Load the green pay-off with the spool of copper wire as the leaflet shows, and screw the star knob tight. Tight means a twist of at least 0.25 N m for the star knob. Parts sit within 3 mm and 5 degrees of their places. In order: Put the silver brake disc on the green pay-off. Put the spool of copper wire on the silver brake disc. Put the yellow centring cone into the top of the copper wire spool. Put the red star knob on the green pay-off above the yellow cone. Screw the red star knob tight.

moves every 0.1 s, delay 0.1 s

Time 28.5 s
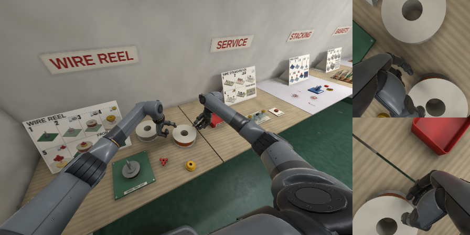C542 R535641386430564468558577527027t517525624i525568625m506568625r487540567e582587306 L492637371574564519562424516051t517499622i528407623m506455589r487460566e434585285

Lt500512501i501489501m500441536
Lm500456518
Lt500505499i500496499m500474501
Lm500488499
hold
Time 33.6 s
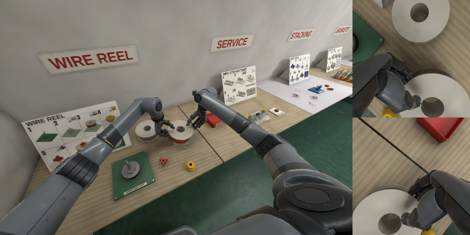C542 R519625373431565468560576526032t517525624i526574625m506574626r487540567e585588304 L487625362573565520563424517030t516475624i526428625m506428626r487460566e422586281

R463471469i499484497m500485495 L466472469500501499500m500514495
R461476467500500502500i499484496m500486495 L463477467i499513496m500513495
R459479466m500486495 L461480466
R459480466i499486496 L461481466
R460481466 L460482466500502499500
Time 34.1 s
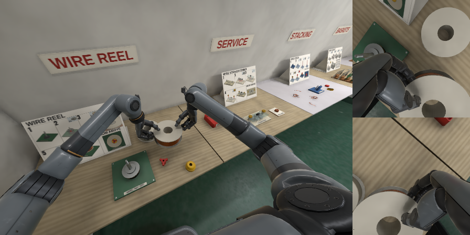C543 R500616358431565469559576526026t517525624i525568624m506567625r487540567e581591304 L466615347574565520562424517024t516475624i525434624m506434624r487460566e402588268

R461482466 L460483466i499509498m500508497
R461482466 L459483466i499508498
R461483466m500491496 L459484466m500507497
R459486465500500500500 L461486467500501500500i499507498m500506497
R457490465500501500500i499490497m500492496 L463490467
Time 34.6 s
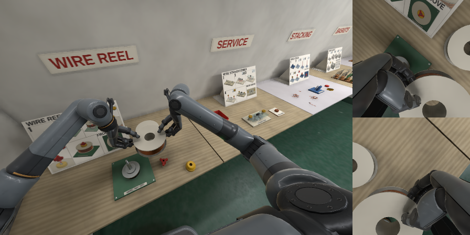C542 R478610342430565469559576526025t517525624i525566624m506566624r487540567e570594307 L444610330574564519562423516024t516475624i525434624m506434624r487460566e386585249

R456493464m500492496 L465492468i499507499
R457497464i499490497m500492496 L467497469i499507499m500506498
R461503465m500492496 L467503470
R471514473m500491496 L475514476501502499500
R486528485i499488497 L488527486i499509497m500509497
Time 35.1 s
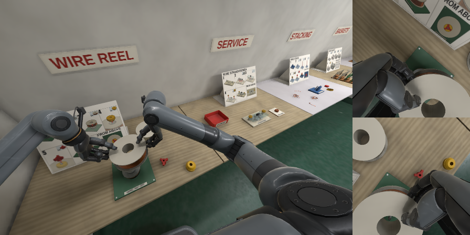C542 R459612327431565470560576525027t517525624i526569625m506568625r487540567e556597308 L426612317574564518562424516027t516475624i526431625m506431625r487460566e378581228

R497534495 L499532495500501500500
R501531498 L505529500i499510497m500509497
R500523499 L506521501
R498515496 L505515499
R497507495i499487497m500490496 L504506499m500510497
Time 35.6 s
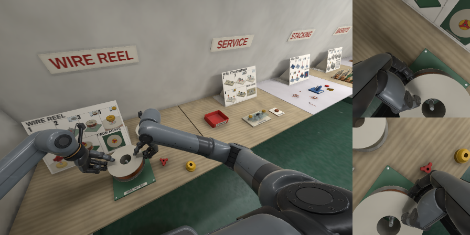C543 R457629325430565470560576525027t517525624i526569625m506569624r487540567e558602303 L424628314575565517563424516027t516475624i526431625m506431625r487460566e379585224

hold
R498497496 L505495499i499511497
Ri499486497m500489496
Lm500511497
hold
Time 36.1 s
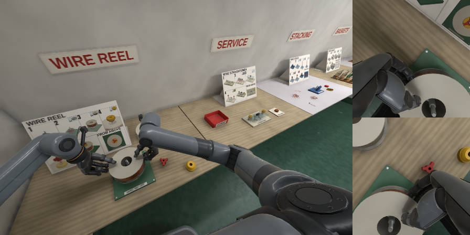C542 R457631325430565470560576525027t517525624i526569625m506569625r487540567e558602303 L424631314574565517563424516027t516475624i526431625m506431625r487460566e379586224

R499495496i499486496 L505494501i499512497
R499497496 L506496500
R500500496m500489496 L507499500m500511497
R500502496i499486496 L507501499
R499502495 L507500499m500511497
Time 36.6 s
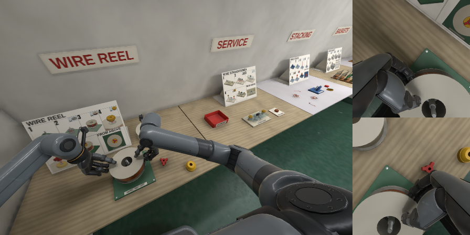C542 R458632325431565470560576525027t517525624i525569625m506568625r487540567e559603303 L424632314574565517563424516027t516475624i526431625m506431625r487460566e380586224

R498501495m500489496 L506499499
R498500496i499486496 L505499500
R498501496 L505500500i499512497m500512496
R498502496 L506501500
R498502496i499486496 L506501500
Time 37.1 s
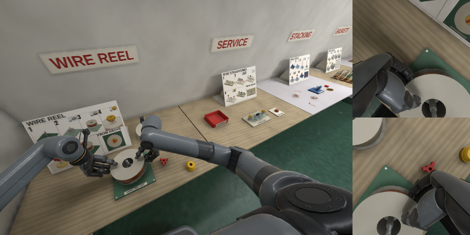C542 R458635325431565470560576525027t517525624i525568625m506568625r487540567e559603302 L424635314574565517563424516026t516475624i525432625m506432625r487460566e380587223

R498502496 L506500500
R498501496 L506500500
R498500496i499485496 L505499500
L505497501
R497498496 L506497501i499510498
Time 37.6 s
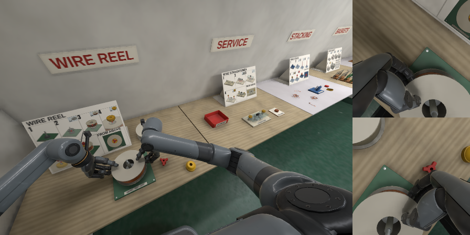C542 R458637325431565470560576525026t517525624i525568625m506568624r487540567e559604301 L424638314574565517563424516025t516475624i525433624m506433624r487460566e380588223

Ri499486496
Lm500509497
Rt500498500i499489496m500493496 Lt500501500i499507498m500507497
R498499497t500493500i500495497m500499497 L504498500t500507500i500500499m500500498
R500502498t500488500i500503499m500507498 L502501499t500512500i501493500m500493499
R506502500t500484500i501510500m500511499 L497502497t501516500i501488500m500489500
R512502502t500482500i502518502m500522500 L490501496t500518500i502480501m500479501
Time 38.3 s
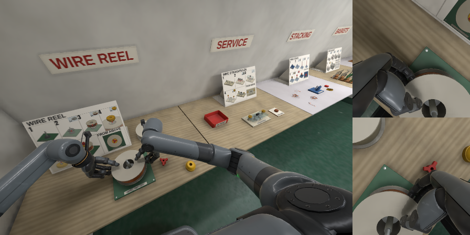C542 R458638325430565470559576526042t517514624i526571623m506573622r487540567e560604302 L424638314574564518563423515042t517486624i526427624m506427623r487460566e380588223

R515497505i502520501m500520501 L486497496t500514500i502479500m500480501
R516489505i501515500m500513501 L487493496i501486500
R514476505m500505501 L489485496m500494500e497495494
R511465504 L491476496i500499500
R510456503502498499500t500499500e503486513 L493470497
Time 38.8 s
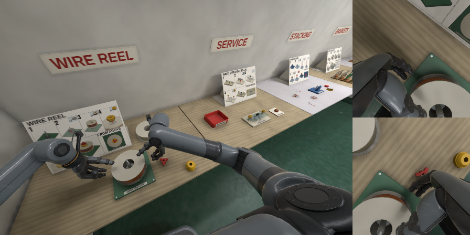C542 R465628328430564470559577526075t517501624i528592624m506593624r487540567e565602303 L417632312575564518562423515076t516500624i528407625m506407624r487460566e378584220

R513456502504494498500e505482515 L495467499
R519472501507487497500e516476514 L498466501502501499500
R526493501510482496500e526475510 L501466503504501498500
R529506501512480495500e529482502 L506470507508502496500
R529510500512479495500e527488496 L509476511512503494500
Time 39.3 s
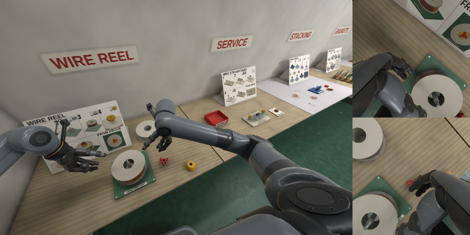C542 R478618328444575464553565554076t517500624i528593624m506593624r487540567e575591308 L417613314578559522560420506076t516500624i528407625m506407624r487460566e376579220

R528512499513479495500 L510484514514504493500
R527513499513480495500 L511490514514504492500
R527513499512480494500 L512493514515504492500
R528512499513479494500 L512493515515504493500
R528512499513479495500e528492485 L512493515515503493500
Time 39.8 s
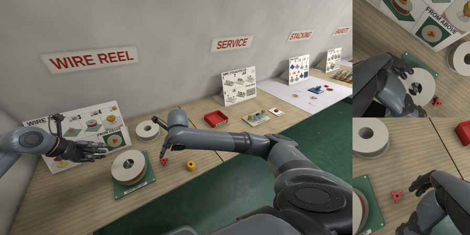C542 R494626328467588467531544584076t517500624i528593624m506593624r487540567e589586303 L424607322586541529548414480076t516500624i528407625m506407624r487460566e379586217

R528513498512480495500 L512493515515503492500
R528513498512480495500 L513493514515504492500
R528513498513480495500 L512493515515504493500
R528513498513480495500 L512494515515503493500
R528513498513480496500 L512494515515503492500
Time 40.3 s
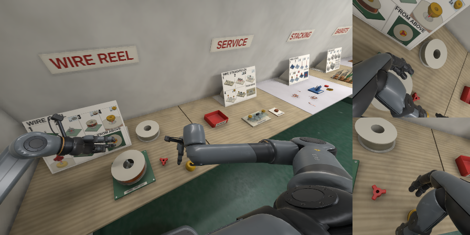C542 R508632327486596478503523597076t517500624i528593624m506593624r487540567e604578293 L430603329592523531535417456076t516500624i528407625m506407624r487460566e385596217

R528513498512480496500e525494467 L512493515514503492500
R528513498512480495500e523510456 L512493515514503493500
R525512498511483496500e518507460 L511494513513503494500
R520509498510486497500e515492473 L509495511511503495500
R514507499507490497500 L506496508507502496500
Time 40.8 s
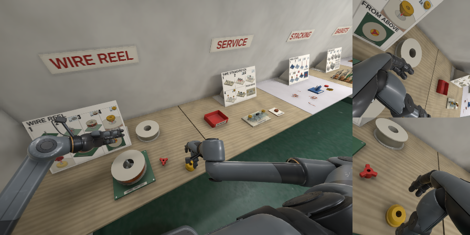C542 R523639327499600498469502595076t517500624i528593624m506593624r487540567e615576275 L436599337596503528521428434076t516500624i528407625m506407624r487460566e392605221

R509505499504494498500 L504498505504501497500
R504503499502497499500 L502500503502500498500
L500500501
hold
hold
R497508502
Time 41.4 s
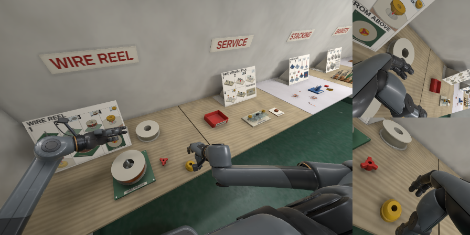C542 R525640326501600500465500594076t517500624i528593624m506593624r487540567e617574273 L437599338596500528519429432076t516500624i528407625m506407624r487460566e395607222

R493518503
R492527502
R492533501
R495532501
R498526500
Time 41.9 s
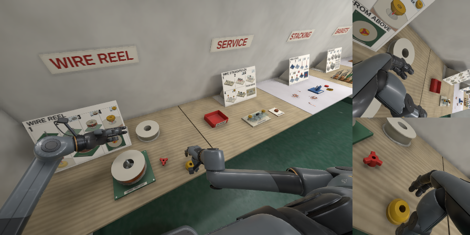C542 R521654328501600500465500594076t517500624i528593624m506593624r487540567e612586272 L437599338596500528519429432076t516500624i528407625m506407624r487460566e395607222

R500517500
R500510500
hold
hold
hold
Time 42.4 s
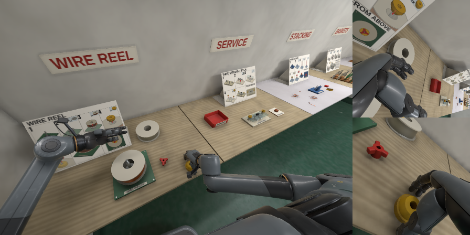C542 R521659328501600500465500594076t517500624i528593624m506593624r487540567e611589271 L437599338596500528519429432076t516500624i528407625m506407624r487460566e395607222

Rt500505500i499493500m500494500
Rt500510500i499488500m500488500
Rt500511500i499487500m500488500
Rt500511500i499489500m500488500
Rt500510500i500495500m500495500
Rt500497500i500501500m500495500
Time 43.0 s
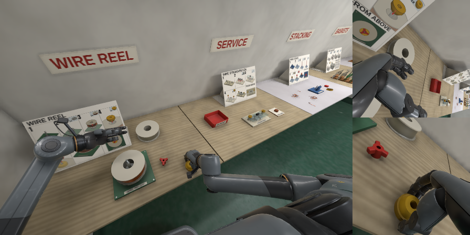C542 R521659328500600500465500594053t517510624i527579625m506579624r487540567e611589271 L437599338596500528519429432076t516500624i528407625m506407624r487460566e395607222

Rt500502500i500498500m500499500
Rt501509499i500495499m500496499r500500498
Rt501517498i499492499m500495498r500500497
Rm500494498r500500497
Rt501517498i499490499m500492499r500500497
R500497500m500491499r500500497
R500491500r500500497 L501500499
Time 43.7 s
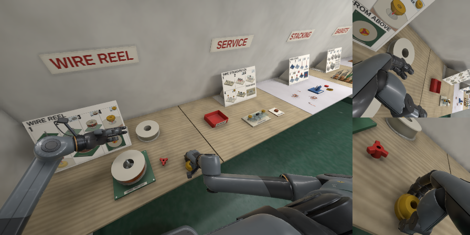C542 R521659328500600500465500594051t517512624i526579624m506578624r487540563e611589271 L437599338596500528519429432076t516500624i528407625m506407624r487460566e395607222

R499481500500500501500r500500497 L503499498
R498471500500499502500e507482506 L504499497
R495463501500498506500m500492498r500501497e510475506 L505499497
R490456503500496513500 L506499496
R484457504501494519500 L506499496
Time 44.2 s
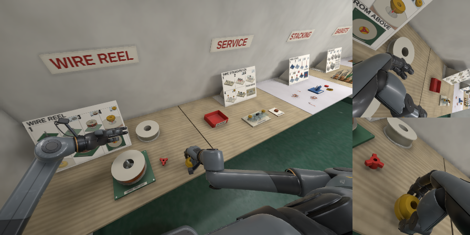C542 R519645328494600500463497593050t516511624i526578624m506578625r487541558e616578273 L439598337596500528519429432076t516500624i528407625m506407624r487460566e395607221

R480465504502492524500r500501499 L506499496
R477472505502491526500 L507499496
R477475506502491527500 L507498496
R477476506501491527500 L506499496
R478477506501491527500 L506499496
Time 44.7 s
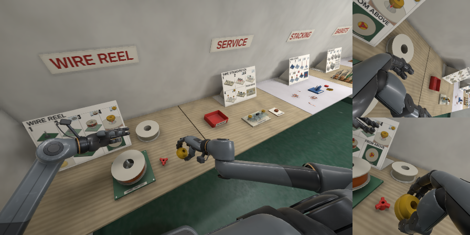C542 R505626331447585498454473585050t516511624i526578624m506578624r487542557e618576267 L443598335596500528519429432076t516500624i528407625m506407624r487460566e395607219

R477477506502492527500 L506499496
R477478506502492527500 L506499496
R476478506502491527500 L507499496
R475478506502491527500 L506499496
R475478506502491527500 L506499496
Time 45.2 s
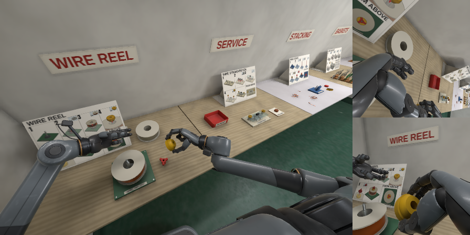C542 R491613334414550489460449576050t516511624i526578624m506578624r487542557e611590269 L446597333596500528519429432076t516500624i528407625m506407624r487460566e395607217

R475479506501491527500 L506498496501500500500
R472478505501492527500 L506498496
R468477504502492526500e460533517 L506498496e503503498
R466479502502493522500 L506499496
R468484498501495514500 L505500497
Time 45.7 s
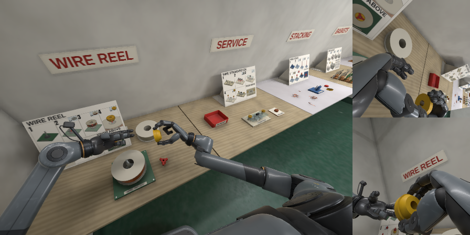C542 R475600336403506475477431569050t516511624i526578624m506578624r487542557e593606278 L449596330596500528520430432076t516500624i528407625m506407624r487460566e396608216

R474489495500497507500 L504499497
R482493495500499503500
R490496497 L502499498
hold
R499500499
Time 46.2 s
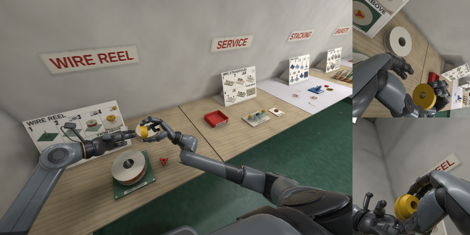C542 R466596334404500472481429568050t516511624i526578624m506578624r487542557e586610280 L451596330596500528519429432076t516500624i528407625m506407624r487460566e396608215

R500500500
hold
L503500501
L508500502
L515500504
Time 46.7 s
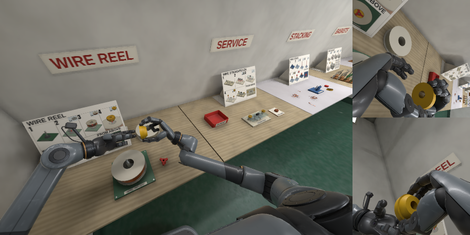C542 R466596334404500472480429568050t516511624i526578624m506578624r487542557e586610280 L453596330596500528519429432076t516500624i528407625m506407624r487460566e396608216

L520500506
L520500506
L514500503
L507499501
hold
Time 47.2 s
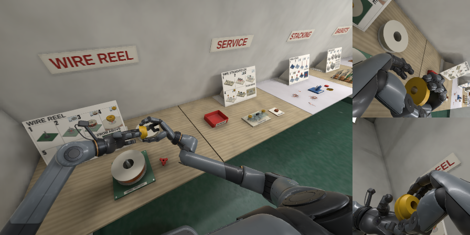C542 R466596334404500472480429568050t516511624i526578624m506578624r487542557e586610280 L460596332596500528519429432076t516500624i528407625m506407624r487460566e397609220

L500500500
hold
hold
Lt500496500i500505500m500506500
Lt500490500i499511500m500511500
Lt500490500i499511500m500512500
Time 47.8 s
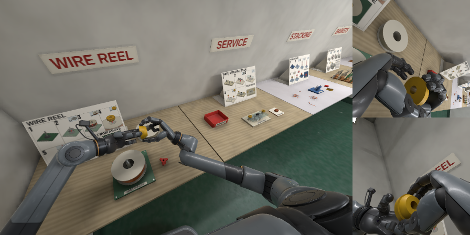C542 R466596334404500472480429568050t516511624i526578624m506578624r487542557e586610280 L460596332596500528519429432062t516494624i527415625m506415624r487460566e397609220

Lt500490500i499511500m500512500
Lt500491500i500505500m500505500
Rt503517498 Lt500503500i500505500m500505500
Lt501497500i500502500m500502500
Lt501490499i500505499m500504499r500500497
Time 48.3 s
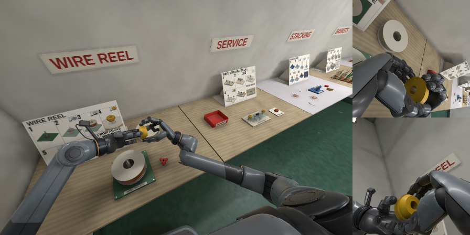C542 R466596334404500472480429568050t517511624i526578624m506578624r487542557e586610280 L460596332596500528519429432053t517491624i526422625m506422625r487460566e397609220

Lt501482498i500506499m500505498
Lt501484498r500500497
Lt501483498i499509499m500509498r500500497
Lr500500497
Lr500500497
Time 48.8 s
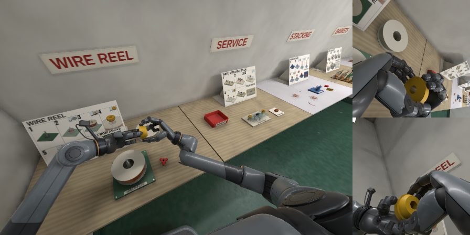C542 R466596334404500472480429568050t517511624i526578624m506578624r487542557e586610280 L460596332596500528519429432050t517489624i526422625m506423624r487460562e397609220

Lr500500497
hold
Rt501509500i500496500m500496499 Lr500499498
Rt501500500i500499500m500499500
Rt500499500i500501500m500501500
Rt500499500i500502500m500502500 Lr500499499
Rt500499500i500502500m500503500
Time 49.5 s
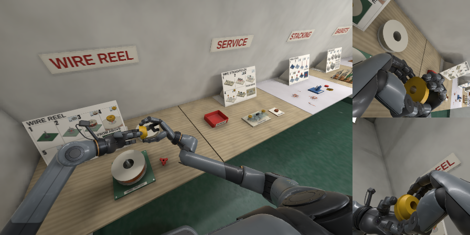C542 R466596334404500472480429568056t517508624i527580625m506581624r487542557e586610280 L460596332596500528519429432050t517489624i526422625m506423624r487458557e397609220

Rt500498500i500503500m500503500
Rt500493500i501509500m500509500r500499504
Rt500493500i501510500m500510500r500499505
Rt500496500r500499505
Rr500499505
R502500500r500499505 L497500499
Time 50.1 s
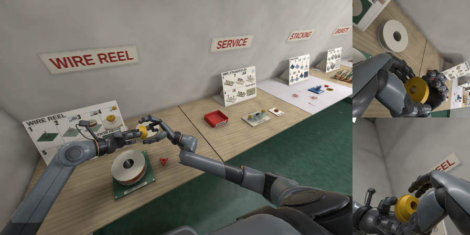C542 R466596334404500472480429568072t517502624i528591625m506591624r487540564e586610280 L460596332596500528519429432050t517489624i526422625m506423624r487458557e397609220

R505500501 L491500497
R510500503 L482500495500501502500
R515500504 L474500492501503506500
R520501505 L472502492503507511500
R525502505 L476504494505511518500
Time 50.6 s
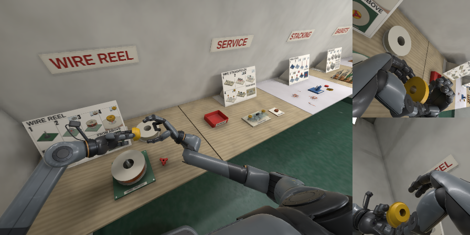C542 R472596336404500472480429568072t517502624i528591625m506591624r487540566e590607280 L450597329597508523522433429050t517489624i526422625m506423624r487458557e393606217

R529503503 L481505497507513523500e486485508
R530505501 L484505498507513524500
R529507499 L487505497507513524500
R527508496 L487505496507514524500
R527509494 L486505496507514524500
